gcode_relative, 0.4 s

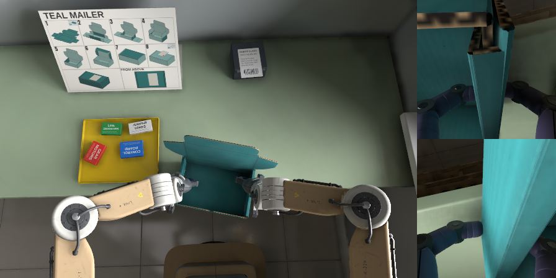R 453 -126 830, 36 6 -93, 21 97 15, 5, tips 0 -11 130, 0 11 129. L 469 101 831, 33 -11 -94, 23 97 -3, 4, tips 0 14 133, 0 -7 126. Base. Camera 264 19 1930, 30 -1 -96, -4 -100 0

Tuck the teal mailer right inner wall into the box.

T1 G91 G1 X-0.2 Y-0.9 Z0.4 A1.7 B-0.5 C0.2 S0.0
T2 G91 G1 X0.1 Y-0.3 Z0.0 A0.0 B0.0 C0.0 S0.5
T2 M100 (thumb) 0.0 0.2 1.1
T2 M100 (index) 0.0 0.1 -2.0
